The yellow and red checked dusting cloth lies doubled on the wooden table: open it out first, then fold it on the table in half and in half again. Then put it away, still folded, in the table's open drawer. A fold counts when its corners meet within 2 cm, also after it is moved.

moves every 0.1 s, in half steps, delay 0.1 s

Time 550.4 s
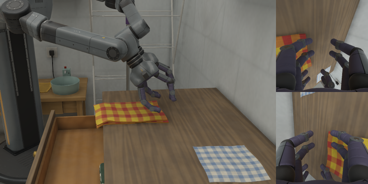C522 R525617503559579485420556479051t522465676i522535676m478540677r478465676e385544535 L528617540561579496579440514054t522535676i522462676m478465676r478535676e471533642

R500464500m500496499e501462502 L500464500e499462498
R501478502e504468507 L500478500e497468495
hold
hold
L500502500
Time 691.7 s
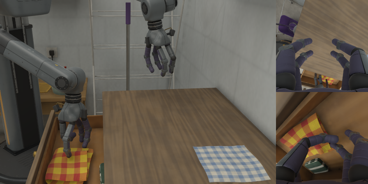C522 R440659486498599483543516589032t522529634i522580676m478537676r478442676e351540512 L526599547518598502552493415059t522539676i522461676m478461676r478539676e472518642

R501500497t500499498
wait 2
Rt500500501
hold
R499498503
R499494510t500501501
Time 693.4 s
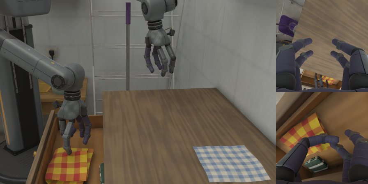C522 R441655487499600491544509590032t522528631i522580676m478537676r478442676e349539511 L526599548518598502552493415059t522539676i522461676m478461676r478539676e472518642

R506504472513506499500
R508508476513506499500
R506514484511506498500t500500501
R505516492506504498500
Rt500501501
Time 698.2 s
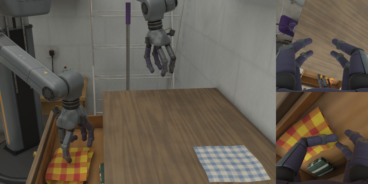C522 R442657481500600502549498587032t522529642i522580676m478556676r478442676e354543515 L526600547518598502552493415059t522539676i522461676m478461676r478539676e472518642

R500486500
hold
hold
hold
R496500524489496502500
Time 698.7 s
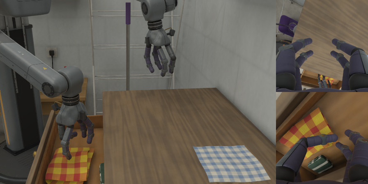C522 R442654481500600502549498587032t522529642i522580676m478556676r478442676e353541514 L526599547518598502552493415059t522539676i522461676m478461676r478539676e472518642

R490500547479492504500e477474479
R487500554474492505500
R488500544478492502500
R494502528487494501500
hold
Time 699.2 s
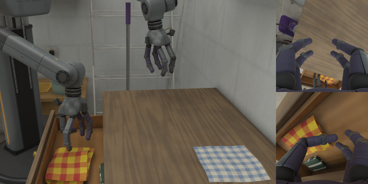C522 R440654491499599484543515589032t522529642i522580676m478556676r478442676e349536510 L526599548518598502552493415059t522539676i522461676m478461676r478539676e472518642

hold
hold
Rm500506500r500512500
Rr500517501
Rr500513502
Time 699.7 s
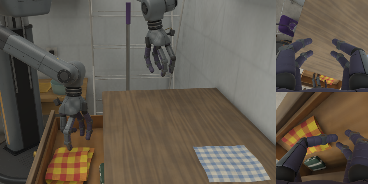C522 R440654491498599483543516589032t522529642i522580676m478559676r478447676e349536510 L526599547518598502552493415059t522539676i522461676m478461676r478539676e472518642

Rr500511502
Rr500512501
Rt500499500r500513500
Rt500499496r500514500
Rt500499497r500514499
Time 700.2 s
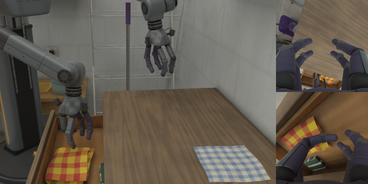C522 R440654491498599483543516589032t522529642i522580676m478562676r478467678e349536510 L526599547518598502552493415059t522539676i522461676m478461676r478539676e472518642

Rt500499497r500514499
Rt500500496r500513498
Rt500500495
hold
R501498497500498500500t500500498
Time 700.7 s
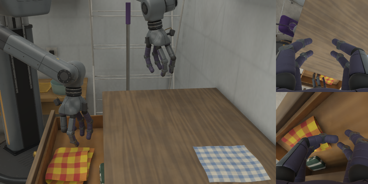C522 R440654491498599483543516589032t522528634i522580676m478562676r478485676e349536510 L526599547518598502552493415059t522539676i522461676m478461676r478539676e472518642

R504492488506488501500
R510486475511476502500
R512488471511468502500t500500501
R514492474511468502500t500500502
R514496477511468502500
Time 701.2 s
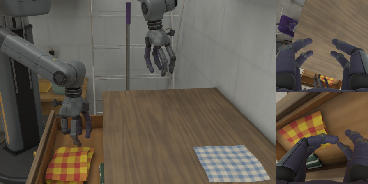C522 R442652486499599490525510596032t522528634i522580676m478562676r478486676e350536511 L526599547518598502552493415059t522539676i522461676m478461676r478539676e472518642

R518498479510468501500
R517502482509468499500t500500497
R518508484506468498500t500500496
R513522487504474500500
R510534493504482500500
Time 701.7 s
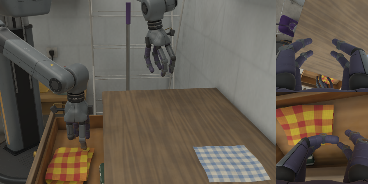C522 R446653481500600499495501600032t522528632i522580676m478562676r478486676e357539515 L526599547518598502552493415059t522539676i522461676m478461676r478539676e472518642

R507534496
R502526499499498498500
R498514501
Rt500500501
hold
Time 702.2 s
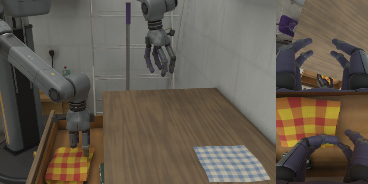C522 R447660481500600500489500599032t522528631i522580676m478562676r478486676e362544520 L526599547518598502552493415059t522539676i522461676m478461676r478539676e472518642

Rt500500501
Rt500500501
R500502500t500500502
R500504500t500500502
R500504500t500500502
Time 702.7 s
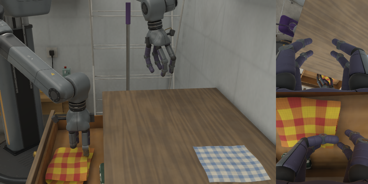C522 R447660481500600500489500599032t522529634i522580676m478562676r478486676e362544520 L526599547518598502552493415059t522539676i522461676m478461676r478539676e472518642

hold
Rt500500497
Rt500500496
Rm500489500
Rm500481500
Rm500487502
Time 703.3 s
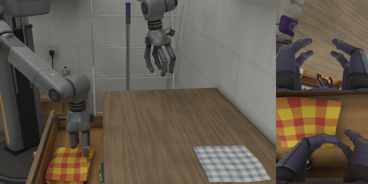C522 R447660481500600500489500599032t522528631i522580676m478560676r478486676e363544521 L526599547518598502552493415059t522539676i522461676m478461676r478539676e472518642

Rm500490502
Rm500490502
Rt500500501m500488501
Rm500487501
Rt500500501m500487500
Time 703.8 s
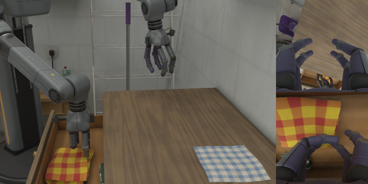C522 R447660481500600500489500599032t522529631i522580676m478540678r478486676e363544521 L526599547518598502552493415059t522539676i522461676m478461676r478539676e472518642

Rt500500501m500487499
Rt500500502m500486499
Rt500500502m500486498
Rt500500502m500486498
Rm500487498
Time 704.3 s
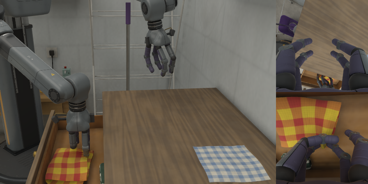C522 R447660481501600500489500599032t522529634i522580676m478522678r478486676e363544520 L526599548518598502552493415059t522539676i522461676m478461676r478539676e472518642

Rt500500497
Rm500492498
hold
Rt500499499
Rm500508498
Rm500510499
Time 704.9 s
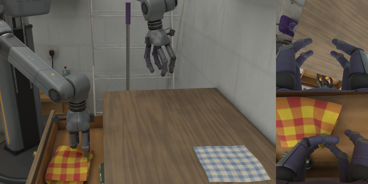C522 R448660481501600500489500599032t522529631i522580676m478516678r478484676e363544520 L526599548518598502552493415059t522539676i522461676m478461676r478539676e472518642

Rm500514501
Rm500517502
Rt500501501m500517502
Rm500516500
Rt500501502m500515499
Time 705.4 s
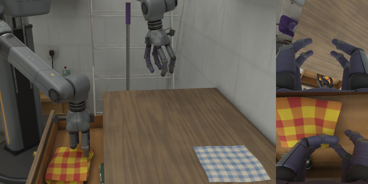C522 R447660480501600500489500599033t522528631i522580676m478536679r478486676e363544520 L526599547518598502552493415059t522539676i522461676m478461676r478539676e472518642

Rt500500502m500514499
Rt500500502m500514498
Rt500500502m500514498
Rt500500501m500511498
Rt500500497
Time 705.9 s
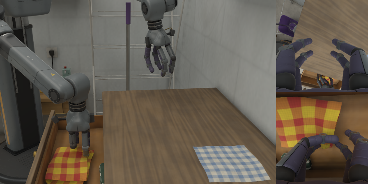C522 R447660481501600500489500599032t522529634i522580676m478556678r478486676e363544520 L526599547518598502552493415059t522539676i522461676m478461676r478539676e472518642

hold
R500498500t500499497
R500492500
R500484500
R500474500
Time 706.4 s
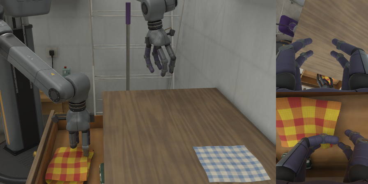C522 R447659481500600500489500599033t522528631i522580676m478564676r478486676e362544520 L526599547518598502552493415059t522539676i522461676m478461676r478539676e472518642

R500466500
R498460501
R498458501t500501501
R500462500
R500472500t500501502
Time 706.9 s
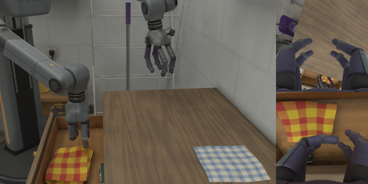C522 R447650481501600500489500599033t522528632i522580676m478564676r478486676e357539515 L526599547518598502552493415059t522539676i522461676m478461676r478539676e472518642

Rt500500502
Rt500500502
R500500500t500500502
Rt500500501
Rt500495504i500491501m500509500r500489500
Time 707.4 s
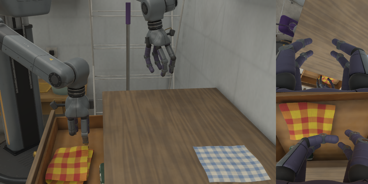C522 R447647481500600500489500599032t522529635i522580676m478564676r478486676e356537514 L526600547518598502552493415059t522539676i522461676m478461676r478539676e472518642

Rt500484517i500480503m500508500
Rt500484516i500480503m500507500
Rt500484514i500480502m500506500
Rt500484509i500480500m500506500r500498500
Rt500484508i500480499m500506500
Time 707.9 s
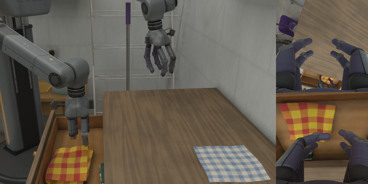C522 R448646481500600500489500599028t522512652i522559679m478573676r478476676e356537514 L526599547518598502552493415059t522539676i522461676m478461676r478539676e472518642

Rt500478511i500482499m500506500
Rt500476516i500484500m500506500
Rt500484512i500486500m500505500
Rt500488509i500486499
Ri500486498
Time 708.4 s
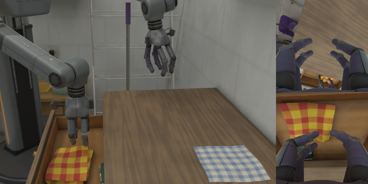C522 R448647481500600500489500599032t522481672i522532678m478583676r478475676e356537514 L526599547518598502552493415059t522539676i522461676m478461676r478539676e472518642

Ri500486498
hold
R499498506496502500500i500494499
R498498518486510500500
R493496530476516496500
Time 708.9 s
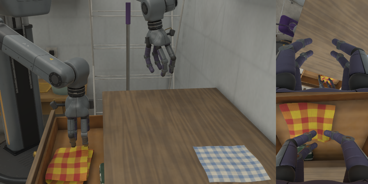C522 R447646481500600499490501599021t522475676i522515676m478584676r478475676e356537513 L526600547518598502552493415059t522539676i522461676m478461676r478539676e472518642

R492496536473518496500
R492498536474520493500
R493500538474520493500
R495502537474518493500
R495500537474518493500
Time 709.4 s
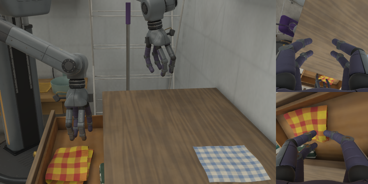C522 R446646489503597474507525596020t522475676i522514676m478584676r478475676e350532509 L526599547518598502552493415059t522539676i522461676m478461676r478539676e472518642

R492504536475518490500
R494506535474518489500
R494512535474518489500
R494516535474518489500
R494518535475518487500
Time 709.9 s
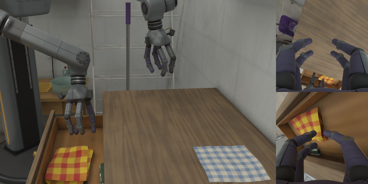C522 R444647498506587451527546585020t522475676i522514676m478584676r478475676e354532510 L526599547518598502552493415059t522539676i522461676m478461676r478539676e472518642

R494520535475516487500
R493520530478512488500
R496510517487506491500
R500502504496502498500e510498505
R500500500
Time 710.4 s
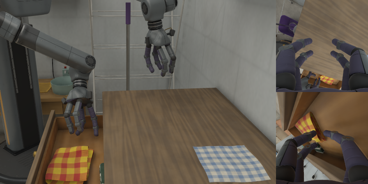C522 R443651505508574434542558570020t522475676i522514676m478584676r478475676e360537515 L526599548518598502552493415059t522539676i522461676m478461676r478539676e472518642

hold
Rt500482500m500496500r500487500
Rt500469502m500493501r500480503
Rt500469501m500493501r500480503
Rt500473499m500493500r500480501
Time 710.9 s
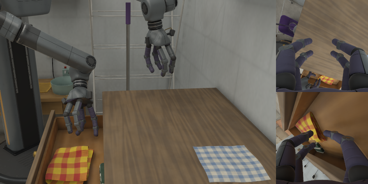C522 R443651505508574434542558570029t522465676i522514676m478582676r478469676e361536516 L526600547518598502552493415059t522539676i522461676m478461676r478539676e472518642

Rt500480499m500493500r500480500
Rt500485499m500494500r500480499
Rt500489500m500493500r500480498
Rt500491499m500493499r500483497
Rm500494499r500488498
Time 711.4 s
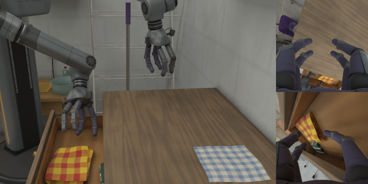C522 R443651505508574434542558570069t522426677i522514676m478570677r478434678e361536516 L526599547518598502552493415059t522539676i522461676m478461676r478539676e472518642

Rm500495499
hold
Rt500499500
hold
R501500497504498502500
R509500487514492507500
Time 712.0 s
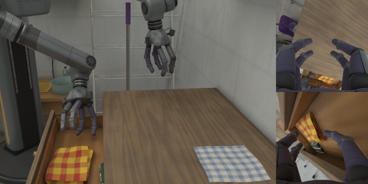C522 R443651505508574434542558570076t522419676i522514676m478562676r478423676e361536516 L526599547518598502552493415059t522539676i522461676m478461676r478539676e472518642

R515500479523488514500
R515500476527484516500
R518502476528482513500
R518504476526482511500
R516506477526480511500
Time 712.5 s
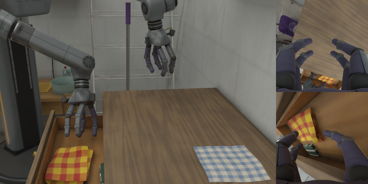C522 R446652501505587450527547584076t522419676i522514676m478562676r478423676e358534513 L526599547518598502552493415059t522539676i522461676m478461676r478539676e472518642

R516510477525478513500
R518512476524478511500
R516518477523476509500
R516522480522474508500
R515524483520476506500
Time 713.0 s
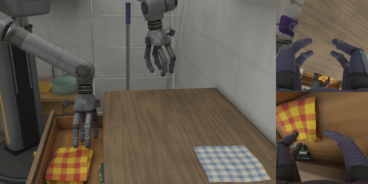C522 R451655496503596471506529595076t522419676i522514676m478562676r478423676e359537515 L526599547518598502552493415059t522539676i522461676m478461676r478539676e472518642

R510522486517480504500
R505512492508488502500
hold
hold
hold
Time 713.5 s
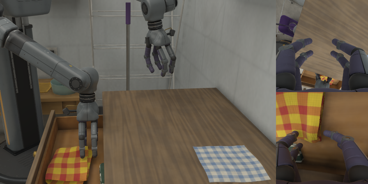C522 R454660493502599485489515598076t522419676i522514676m478562676r478423676e362542519 L526600547518598502552493415059t522539676i522461676m478461676r478539676e472518642

hold
R501500490
R502498482
R503498479
R503498479
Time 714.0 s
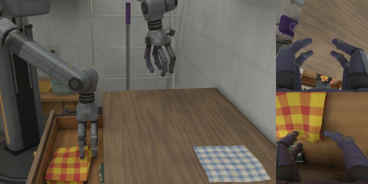C522 R454660491502599485489515598076t522419676i522514676m478562676r478423676e362542519 L526600547518598502552493415059t522539676i522461676m478461676r478539676e472518642

R503496479502500499500
R502492482504500500500
R501492480506500501500
R503494479506500501500
R503496479506500501500
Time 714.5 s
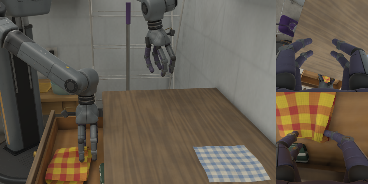C522 R454659485502599488489512599076t522419676i522514676m478562676r478423676e364542521 L526599547518598502552493415059t522539676i522461676m478461676r478539676e472518642

R502498482506500501500
R500500488
hold
hold
R499502510
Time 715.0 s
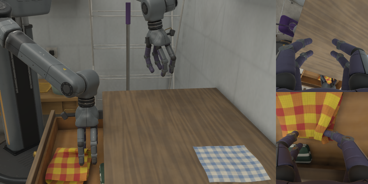C522 R455658481501600492489508599076t522419676i522514676m478562676r478423676e368543523 L526600547518598502552493415059t522539676i522461676m478461676r478539676e472518642

R498504523
R496504527
R495500525
R495496525
R492492524502500499500
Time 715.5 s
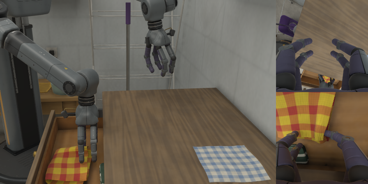C522 R454659486501600491489509599076t522419676i522514676m478562676r478423676e365543521 L526600547518598502552493415059t522539676i522461676m478461676r478539676e472518642

R491488520503500501500
R491484515503500501500
R495488510503500501500
hold
hold
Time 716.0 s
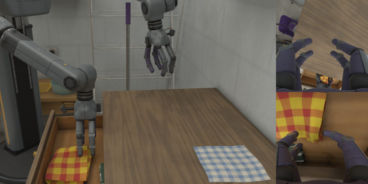C522 R452656491501600492489508599076t522419676i522514676m478562676r478423676e360541517 L526599547518598502552493415059t522539676i522461676m478461676r478539676e472518642

hold
Ri500509500m500492500
Ri500511500m500480500
Ri500515503m500483501
Ri500517503m500485501
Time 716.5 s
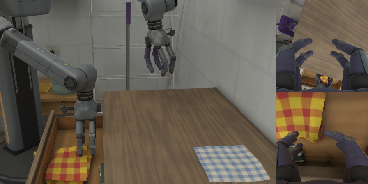C522 R452656491501600493489507599082t522419676i522520676m478555676r478423676e360541517 L526599547518598502552493415059t522539676i522461676m478461676r478539676e472518642

Ri500517502m500487501
Ri500514500m500486500
Ri500514499m500486500
Ri500514499m500486499
Ri500514498m500489499
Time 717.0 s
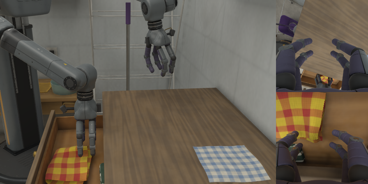C522 R452656491501600493489507599104t522419676i522542678m478532677r478423676e360541517 L526599547518598502552493415059t522539676i522461676m478461676r478539676e472518642

Ri500514498
hold
Ri500505499
R499498498500502500500
R497486488502510499500
